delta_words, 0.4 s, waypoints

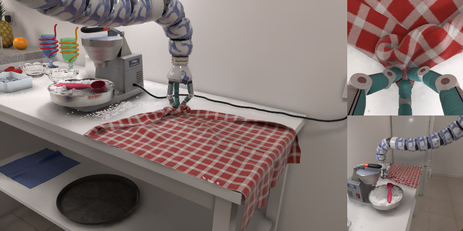R 30 386 1110, 0 100 0, -95 0 32, 9, tips 0 -13 147, 10 6 147, -10 6 147. Camera 406, 1 36 93, 100 -3 0

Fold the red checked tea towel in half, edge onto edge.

R near 1 close 9t500509500i493495500m507496500
